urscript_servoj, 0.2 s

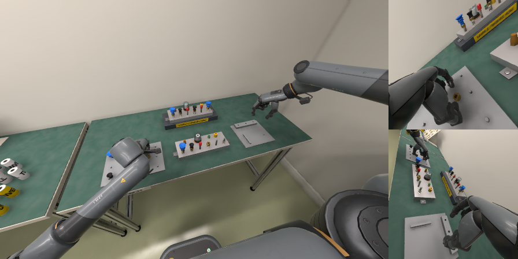R joints 84 102 -93 92 140 -54 -58, 541 -456 140, 2 3 -100, 67 74 4, 29, tips 17 15 123, 26 77 125, 6 44 75, -13 40 67. L joints 19 38 -43 124 8 -87 60, 519 116 18, 3 -1 -100, -100 -6 -3, 20, tips 18 -21 107, 26 -71 109, 6 -44 75, -13 -40 66. Torso joints 609. Base. Head -14 45. Camera 129 -19 537, 69 -17 -71, -24 -97 0
servoj([1.4630, 1.7857, -1.6210, 1.6008, 2.4400, -0.9444, -1.0109]) # right
rq_move(178) # right
set_thumb([0.017, 0.015, 0.123]) # right
set_index([0.026, 0.077, 0.125]) # right
set_middle([0.006, 0.044, 0.075]) # right
set_ring([-0.013, 0.040, 0.067]) # right
servoj([0.3286, 0.6549, -0.7454, 2.1669, 0.1332, -1.5152, 1.0533]) # left
rq_move(202) # left
set_thumb([0.018, -0.021, 0.107]) # left
set_index([0.026, -0.071, 0.109]) # left
set_middle([0.006, -0.044, 0.075]) # left
set_ring([-0.013, -0.040, 0.066]) # left
set_torso([0.609])
set_base([0.000, 0.000, 0.0000])
set_head([-0.2386, 0.7837])

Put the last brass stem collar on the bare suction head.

set_index([0.027, 0.077, 0.125]) # right
set_middle([0.006, 0.044, 0.074]) # right
servoj([0.3221, 0.6524, -0.7556, 2.1609, 0.1198, -1.5058, 1.0582]) # left
rq_move(219) # left
set_thumb([0.018, -0.026, 0.107]) # left
set_index([0.026, -0.066, 0.109]) # left
set_base([0.000, 0.000, -0.0002])
